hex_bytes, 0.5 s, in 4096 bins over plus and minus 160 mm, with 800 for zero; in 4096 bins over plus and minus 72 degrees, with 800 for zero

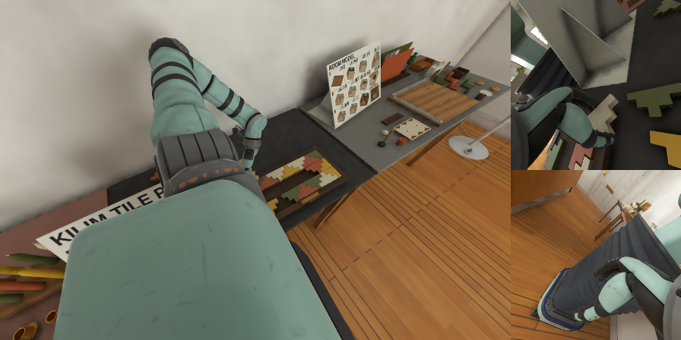R 308 570 -191, 0 100 0, -98 0 -20, 65, tips 13 1 105, 18 78 105, 3 78 105. L -60 570 383, -1 100 1, 21 0 98, 47, tips 12 -9 104, 18 -68 105, 3 -68 105. Base. Head 66 54. Camera 635, -4 82 57, 100 5 0

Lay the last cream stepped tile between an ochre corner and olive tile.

80080080080080080033480080080080080080080080080025F50E82280480A4CE9A0800800800800800800800800800800800800800800
